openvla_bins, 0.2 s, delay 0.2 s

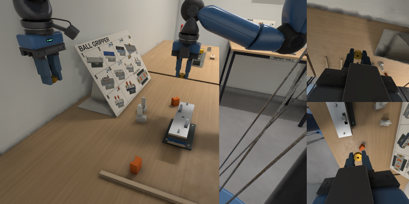R 113 -108 669, -6 85 53, -95 -21 24, 25. L -291 -70 493, -7 85 52, 32 -48 82, 25. Base. Camera 426, 6 -85 -52

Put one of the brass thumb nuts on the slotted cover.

134 148 121 128 128 128 53 128 128 128 128 128 128 52 128 128 128
